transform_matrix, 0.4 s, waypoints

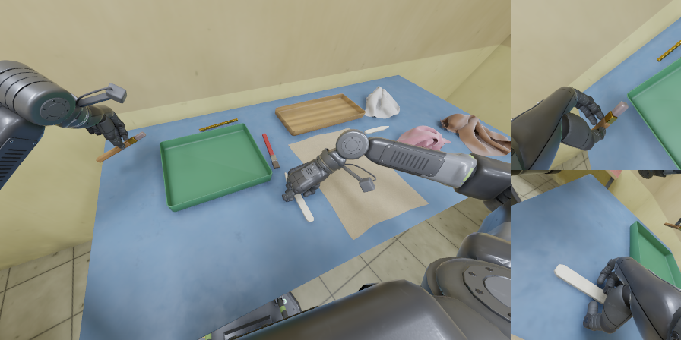R 338 -237 -2, 0 0 -100, -4 100 0, 20, tips 17 23 106, 17 71 107, 6 44 75, -10 40 66, -21 39 60. L 568 227 134, -1 -1 -100, -99 -11 1, 10, tips 16 -34 124, 24 -59 125, 6 -58 124, -10 -43 56, -22 -41 51. Base. Camera 131 -23 486, 57 -19 -80, -27 -96 3
right matrix: -0.999 -0.044 0.000 0.338 -0.044 0.999 0.001 -0.237 0.000 0.001 -1.000 -0.002; gripper: 0.020; thumb: 0.017 0.023 0.106; index: 0.017 0.071 0.107; middle: 0.006 0.044 0.075; ring: -0.010 0.040 0.066; little: -0.021 0.039 0.060
left matrix: 0.113 -0.994 -0.008 0.568 -0.994 -0.113 -0.006 0.227 0.005 0.009 -1.000 0.134; gripper: 0.010; thumb: 0.016 -0.034 0.124; index: 0.024 -0.059 0.125; middle: 0.006 -0.058 0.124; ring: -0.010 -0.043 0.056; little: -0.022 -0.041 0.051
base: 0.000 0.000 0.000

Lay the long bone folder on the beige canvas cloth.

right matrix: -0.999 -0.043 0.001 0.338 -0.043 0.999 0.001 -0.237 -0.001 0.001 -1.000 -0.002; gripper: 0.015; thumb: 0.017 0.027 0.106; index: 0.017 0.066 0.107; little: -0.021 0.039 0.058
left matrix: 0.113 -0.994 -0.008 0.568 -0.994 -0.113 -0.008 0.227 0.007 0.009 -1.000 0.134; gripper: 0.000; thumb: 0.018 -0.049 0.119; index: 0.022 -0.049 0.121; middle: 0.006 -0.052 0.121; little: -0.021 -0.041 0.051
base: 0.000 0.000 0.001
